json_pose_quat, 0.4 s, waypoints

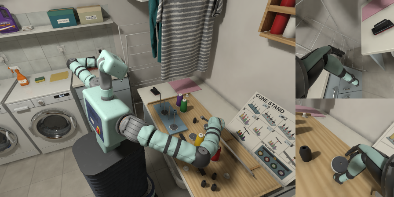R 582 -316 26, -1 42 -91, 100 2 0, 45, tips 13 0 101, 12 78 102, 5 37 62. L 382 441 159, 0 0 -100, -94 -34 0, 81, tips 13 10 103, 18 -89 104, 3 -90 105. Base. Camera -172 -702 861, 45 66 -60, 80 -60 -6
{"right": {"position": [0.582, -0.316, 0.026], "rotation": [0.156, -0.683, -0.697, -0.152], "gripper": 0.045, "thumb": [0.013, 0.000, 0.101], "index": [0.012, 0.078, 0.102], "middle": [0.005, 0.037, 0.062]}, "left": {"position": [0.382, 0.441, 0.159], "rotation": [0.000, 0.820, -0.573, 0.000], "gripper": 0.081, "thumb": [0.013, 0.010, 0.103], "index": [0.018, -0.089, 0.104], "middle": [0.003, -0.090, 0.105]}, "base": [0.000, 0.000, 0.000]}

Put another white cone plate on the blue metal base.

{"right": {"position": [0.582, -0.313, 0.019], "gripper": 0.044, "thumb": [0.012, 0.001, 0.100], "index": [0.013, 0.077, 0.100]}}
